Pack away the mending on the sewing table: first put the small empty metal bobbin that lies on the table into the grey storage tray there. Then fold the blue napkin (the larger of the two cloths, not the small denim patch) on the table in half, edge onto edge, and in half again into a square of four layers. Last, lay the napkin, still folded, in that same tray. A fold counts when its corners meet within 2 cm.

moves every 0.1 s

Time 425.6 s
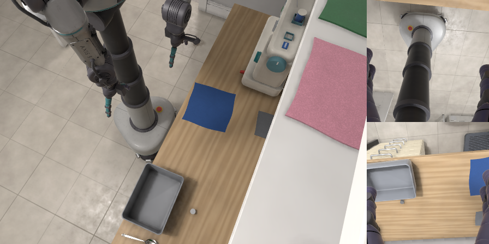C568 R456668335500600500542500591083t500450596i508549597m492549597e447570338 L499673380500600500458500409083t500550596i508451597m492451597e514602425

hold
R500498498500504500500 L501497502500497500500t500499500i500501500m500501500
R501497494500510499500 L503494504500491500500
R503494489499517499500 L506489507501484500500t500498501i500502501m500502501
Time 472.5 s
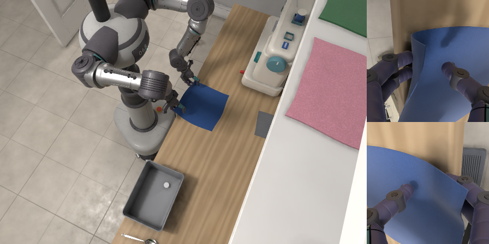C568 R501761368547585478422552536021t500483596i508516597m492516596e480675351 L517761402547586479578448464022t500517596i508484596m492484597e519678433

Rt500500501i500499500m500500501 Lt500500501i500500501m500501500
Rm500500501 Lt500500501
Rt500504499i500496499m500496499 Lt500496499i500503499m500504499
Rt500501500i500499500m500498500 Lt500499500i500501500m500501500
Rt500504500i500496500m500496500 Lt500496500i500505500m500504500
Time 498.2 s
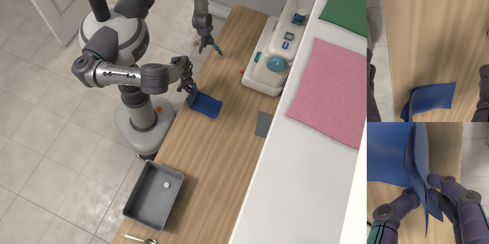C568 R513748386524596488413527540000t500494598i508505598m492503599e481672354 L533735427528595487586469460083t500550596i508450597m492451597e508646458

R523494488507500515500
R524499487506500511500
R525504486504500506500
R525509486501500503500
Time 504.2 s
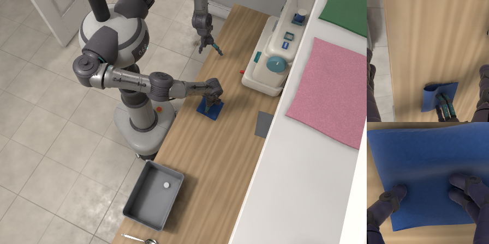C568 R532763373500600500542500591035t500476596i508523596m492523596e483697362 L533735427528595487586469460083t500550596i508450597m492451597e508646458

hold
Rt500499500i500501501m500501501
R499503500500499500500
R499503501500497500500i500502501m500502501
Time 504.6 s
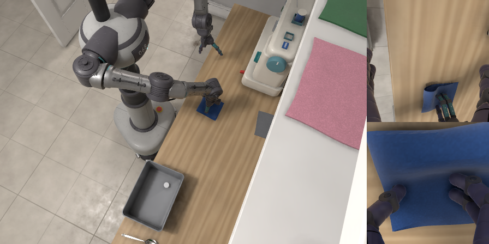C568 R532763373501600500541500591035t500476596i508523597m492522596e483696362 L533735427528595487586469460083t500550596i508450597m492451597e508646458

R498503501500494500500
R496502502500489501500
R495502503499486501500
R494502503499484500500m500503501
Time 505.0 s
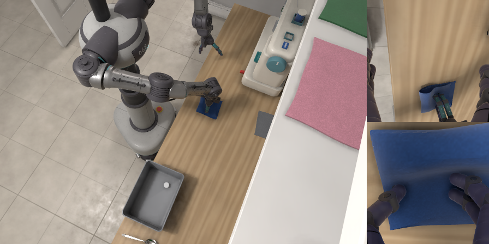C568 R531762374500600500525500597035t500476596i508523597m492522597e483695361 L533735427528595487586469460083t500550596i508450597m492451597e508646458

R494502503500483500500t500500501
R494502503500482501500
R494502504500481501500
R493502504500482500500
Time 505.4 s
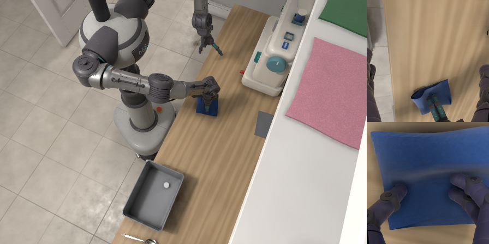C568 R529762376500600500499500600035t500476596i508523597m492522597e483694359 L533735427528595487586469460083t500550596i508450597m492451597e508646458

R494502504500482500500m500504501
R494502503499482500500t500499500
R494502503499482500500
R494502503500482501500
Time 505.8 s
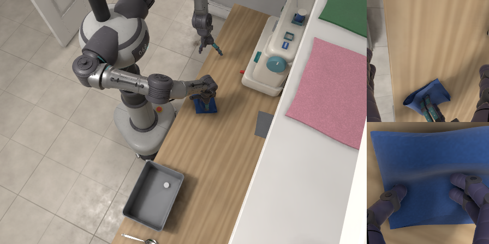C568 R527762377501600500473500596035t500476596i508523597m492522597e483692357 L533735427528595487586469460083t500550596i508450597m492451597e508646458

R494502503500482501500
R494502503500481500500i500502500m500504500
R494502503500481500500m500505500
R494502503500482500500
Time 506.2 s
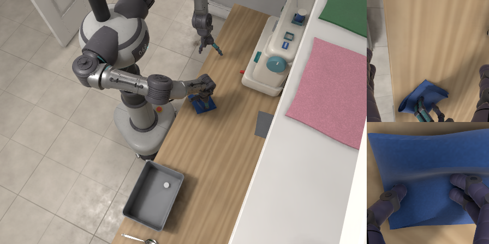C568 R525762378500600501448500586035t500476596i508523597m492523596e482691356 L533735427528595487586469460083t500550596i508450597m492451597e508646458

R495502504499482500500
R495502503499482500500t500498500
R494502503500482500500m500505501
R492501504500482500500
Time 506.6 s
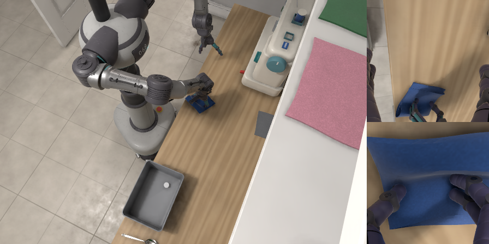C568 R523763380500600500428500569035t500476596i508523596m492523596e482690355 L533735427528595487586469460083t500550596i508450597m492451597e508646458

R491502506500482500500t500499499
R490502506500482500500i500502501m500505501
R490502506500482500500
R490502505499483500500
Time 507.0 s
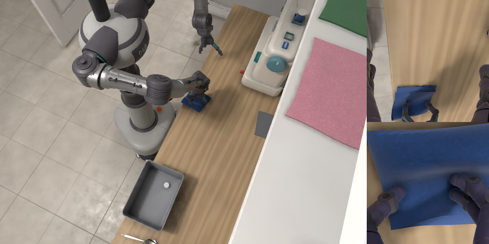C568 R519763382500600501412500548036t500475595i508523596m492523596e482688355 L533735427528595487586469460083t500550596i508450597m492451597e508646458

R491502504499485500500
R493502504500488500500t500500501i500503501m500506501
R495502503500492500500t500501501
R496502501500496500500
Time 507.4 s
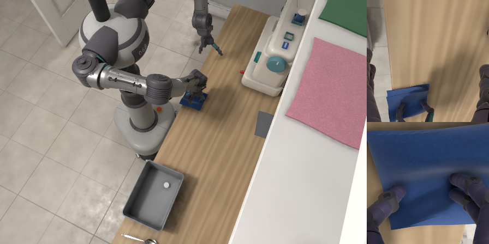C568 R517763384500600500406500534036t500476596i508523597m492523597e482687354 L533735427528595487586469460083t500550596i508450597m492451597e508646458

hold
hold
R499502500i500503501m500506501
R500499500
R499493499
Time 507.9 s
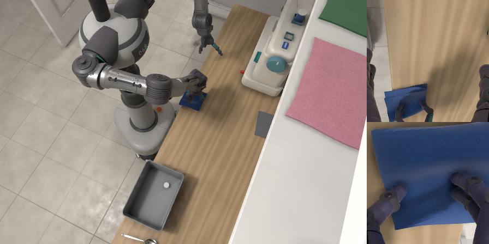C568 R517762384500600500406500534038t500476596i508525597m492526597e482687354 L533735427528595487586469460083t500550596i508450597m492451597e508646458

R497487496m500504501
R493487488i500499500m500498500
R490491481i500498499m500496499
R492498483m500495499
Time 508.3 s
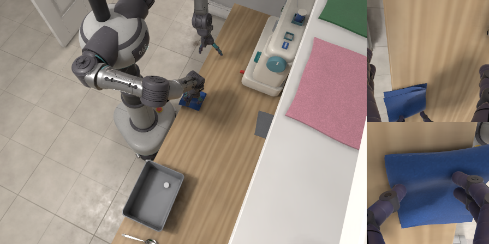C568 R514758379500600500406500534038t500476596i508525597m492526598e480682349 L533735427528595487586469460083t500550596i508450597m492451597e508646458

R495503489
R498507496
R500509501
R501509503
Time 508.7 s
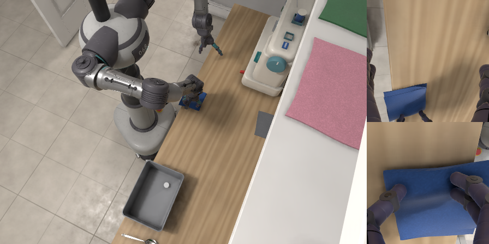C568 R513761377500600500406500534036t500476596i508523597m492524597e480683348 L533735427528595487586469460083t500550596i508450597m492451597e508646458

R501509503
R501505502
R500502501
Rt500499500
hold
Rt500498500i500501500m500501501
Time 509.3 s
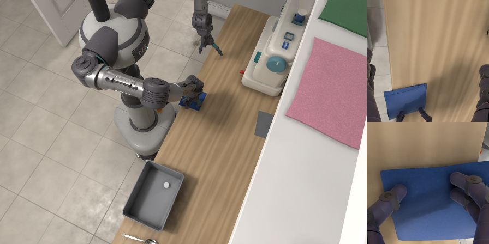C568 R513762377500600500406500534035t500476596i508523597m492523596e480684349 L533735427528595487586469460083t500550596i508450597m492451597e508646458

R500499501499500499500t500498500
R500496501498501497500t500497500i500502500m500502501
R498494503498502494500t500495500i500504500m500504500
R495493506497502492500t500498500i500502500m500502500
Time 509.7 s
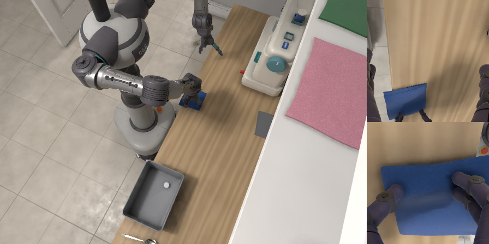C568 R513760378506600498407507535041t500473596i508526597m492526597e481681350 L533735427528595487586469460083t500550596i508450597m492451597e508646458

R493495510496502491500t500496500i500504500m500504500e501487507
R491498513496502491500t500499500i500502500m500502500e502489511
R490499515497503491500t500496500i500505500m500505500
R490499515496503491500t500499500i500502500m500502500
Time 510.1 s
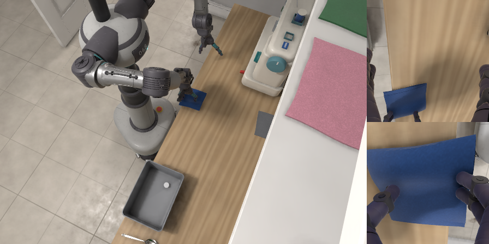C568 R509759384520598492410521538047t500470596i508529597m492529597e482676355 L533735427528595487586469460083t500550596i508450597m492451597e508646458

R490499514496503491500t500496500i500505500m500504500
R491501513496503491500t500498500i500502500m500501500
R493506510495502489500t500495500i500505500m500504500e504510513
R495510507494501487500t500499500i500501500m500501500e504519507
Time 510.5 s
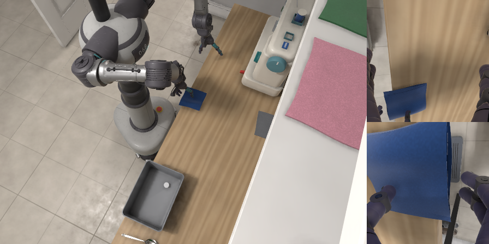C568 R506760388532594485415535539053t500467596i508532597m492531597e483676362 L533735427528595487586469460083t500550596i508450597m492451597e508646458

R499513503494501486500t500496500i500504500m500504500e503524503
R503514500494500487500t500499500i500501500m500501500e503527502
R509510496496500492500m500501500e501517500
R514504493t500503500i500498500m500499500e500505498
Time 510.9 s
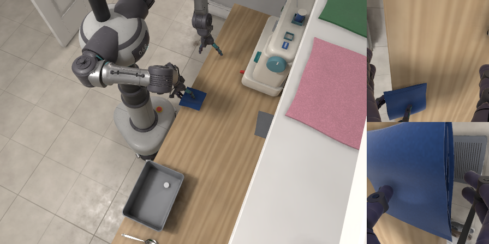C568 R509766388548585478423553535057t500465596i508534597m492534597e484686363 L533735427528595487586469460083t500550596i508450597m492451597e508646458

R510498495500500499500t500504500e500499497
R504494498t500509500i500494500m500495500
R500492500t500502500i500497500m500498500
R498491501t500502500i500495500m500496500
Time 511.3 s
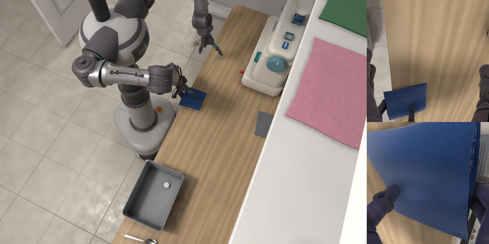C568 R510763387548585478423553536048t500471596i508530597m492531597e484684362 L533735427528595487586469460083t500550596i508450597m492451597e508646458

R497490501i500496500m500496500
R498491501t500501500
R499494501t500502500m500497500
Ri500498500
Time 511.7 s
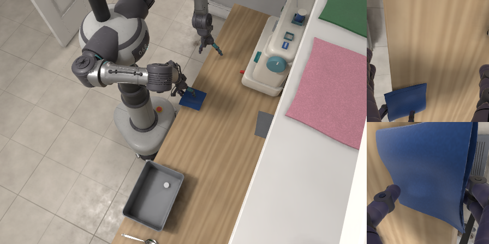C568 R510760387548585478423553536044t500472596i508527597m492527597e484681362 L533735427528595487586469460083t500550596i508450597m492451597e508646458

Rt500507499i500493499m500494499
Rt500502500i500498500m500498500
Rt500502500i500499500
Rt500506500i500495500m500495500
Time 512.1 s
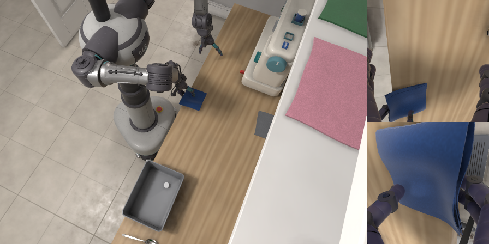C568 R510760387548585478423553536037t500475596i508524597m492525597e484681362 L533735427528595487586469460083t500550596i508450597m492451597e508646458

Rt500503500i500497500m500496500
Rt500503500
Rt500507499i500494499m500494499
Rt500501500i500499500m500498500
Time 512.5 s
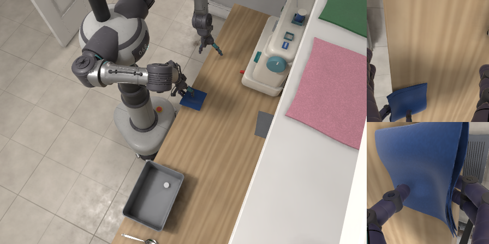C568 R510760387548585478423553536026t500481596i508519596m492519597e484681362 L533735427528595487586469460083t500550596i508450597m492451597e508646458

R500500499t500501500i500499500m500498500
R500501499t500505499i500496500m500495499
R501501500t500503500i500498500m500497500
R501501500
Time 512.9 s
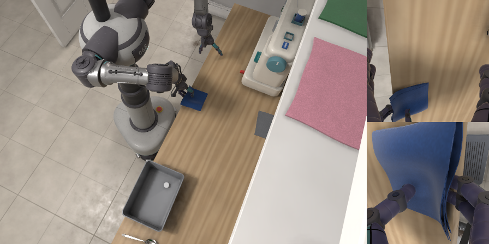C568 R510761387548585478423553536020t500484595i508516596m492516596e484681362 L533735427528595487586469460083t500550596i508450597m492451597e508646458

Rt500505499i500495499m500495499
Rt500499500i500500501m500499500
Rt500504499i500497499m500497499
Rt500499501i500500501m500501501
R500500500t500502500i500498500m500499500
Rt500505499i500495499m500496499
Rt500501500i500498500m500498500
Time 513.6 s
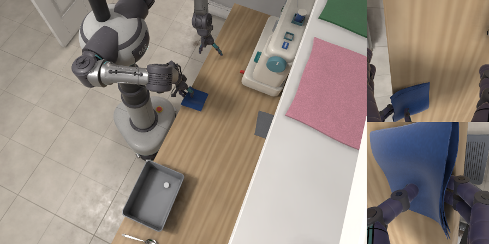C568 R510761387548585478423553536014t500487595i508513596m492513596e484681362 L533735427528595487586469460083t500550596i508450597m492451597e508646458

Rt500503501i500496501m500496501
Rt500502501i500497501m500497501
Rt500503501i500496500m500496500
Rt500504501i500494500m500494500
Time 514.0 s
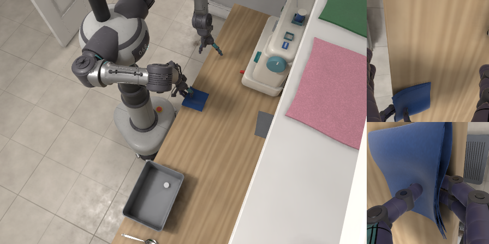C568 R510761387548585478423553536007t500491596i508509597m492509597e484682362 L533735427528595487586469460083t500550596i508450597m492451597e508646458

Rt500505500i500494500
Rt500505500i500495500m500495500
Rt500506499i500494499m500494499
Rt500507499i500493499m500493499
Rt500504499i500492499m500492499
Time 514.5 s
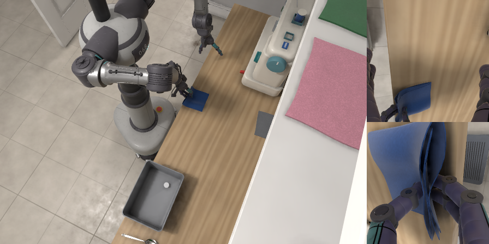C568 R510761387548585478423553536001t500493598i508506598m492506598e484681362 L533735427528595487586469460083t500550596i508450597m492451597e508646458

Rt500503499
Rt500508497i500493497m500493497
Rt500514494i500491495m500490495
Rt500518491i500488493m500488493
Rt500518491i500487493m500487493
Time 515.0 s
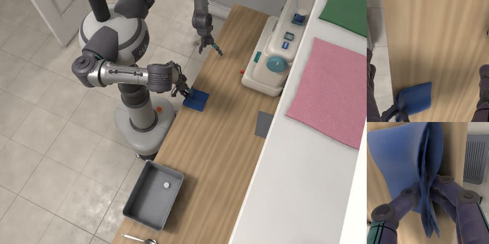C568 R510761387548585478423553536001t500493598i508504598m492505599e484681362 L533735427528595487586469460083t500550596i508450597m492451597e508646458

R501496499501500502500
R502491499502500505500
R503486498503500508500
R505481498504500510500
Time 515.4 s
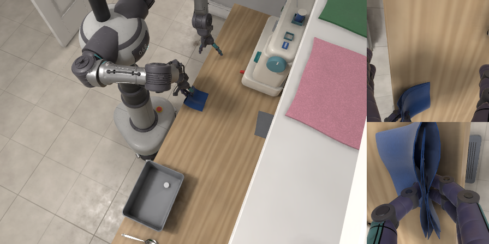C568 R511756386540590481419545537000t500493598i508504598m492505598e483678360 L533735427528595487586469460083t500550596i508450597m492451597e508646458

R506474497505500511500e494482487
R507469497505500511500
R506467497505500509500
R506468498504500506500
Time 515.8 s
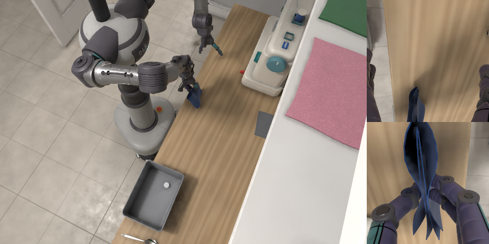C568 R514743385527596488413529540000t500493598i508504598m492505598e480669354 L533735427528595487586469460083t500550596i508450597m492451597e508646458

R504475498502500504500
R503483498501500503500
R502491499
R500497500
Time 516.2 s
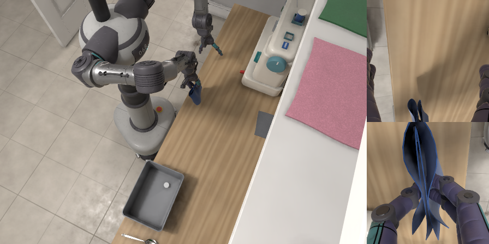C568 R515737385523597489412526541000t500493598i508504598m492505598e478665352 L533735427528595487586469460083t500550596i508450597m492451597e508646458

hold
hold
hold
hold
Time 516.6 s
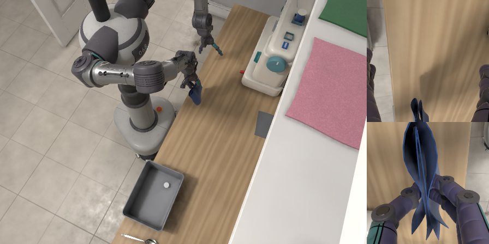C568 R515737385523597489412526541000t500493598i508504598m492505598e478665352 L533735427528595487586469460083t500550596i508450597m492451597e508646458

hold
hold
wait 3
R498497496500505501500
R497494491501512502500
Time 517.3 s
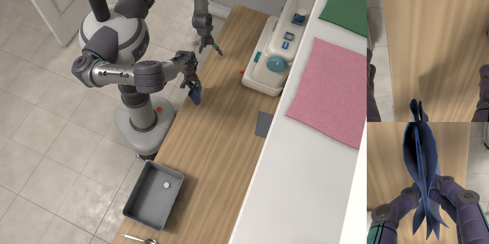C568 R515737384522597488413525543000t500493598i508504598m492505598e477664352 L533735427528595487586469460083t500550596i508450597m492451597e508646458

R495490485502519503500e494496488
R493486479503525504500e491495484
R491485476504529505500e488492483
R491484476505531504500e487492483
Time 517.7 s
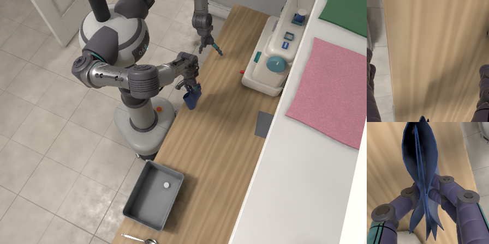C568 R512731376512598487433518572000t500493598i508504598m492505598e474662346 L533735427528595487586469460083t500550596i508450597m492451597e508646458

R491484475505532503500e485492481
R490484474505532503500
R490486474506531503500
R490487474506531502500
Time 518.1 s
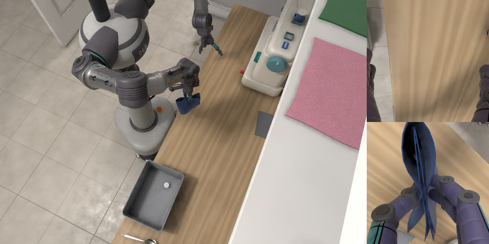C568 R507725365502600492473509596000t500493598i508504598m492505598e467658338 L533735427528595487586469460083t500550596i508450597m492451597e508646458

R490488474506531501500
R490490473506531500500
R490492473506532499500e477499480
R490493472506532499500e476501480
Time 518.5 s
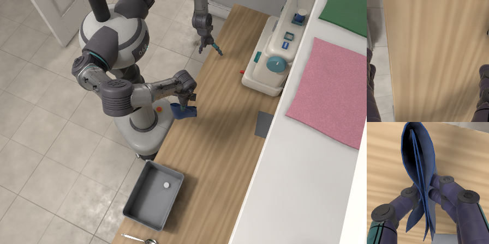C568 R503720353500600501521499598000t500493598i508504598m492505598e457657330 L533735427528595487586469460083t500550596i508450597m492451597e508646458

R489495472506531498500e475501482
R489496472505531497500e474501484
R488497472505531497500e473502485
R488498471504531496500e472502487
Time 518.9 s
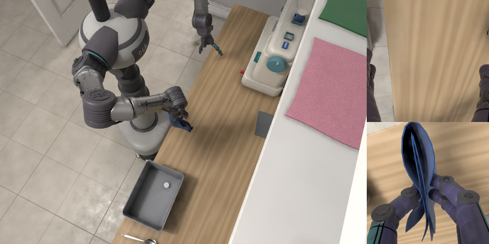C568 R498719341506599508563490577000t500493598i508504598m492505598e446657322 L533735427528595487586469460083t500550596i508450597m492451597e509646458

R488500471504532495500e472504488
R489501472504532495500e473505490
R488501472503531495500e474505492
R488501471502531494500e474505493
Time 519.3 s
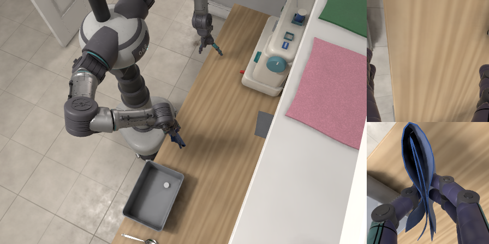C568 R493719328518598508590481538000t500493598i508504598m492505598e434659318 L533735427528595487586469460083t500550596i508450597m492451597e508646458

R488501471501531494500e475506494
R488501472500532494500e477506496
R489501472500532494500e479506497
R489501471499531494500
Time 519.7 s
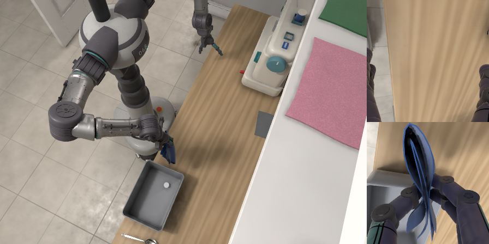C568 R489720316528596498596472493000t500493598i508504598m492505598e423662315 L533735427528595487586469460083t500550596i508450597m492451597e508646458

R488501472498531494500
R488501472498532494500
R489501472497532494500e489505499
R489501472496532495500
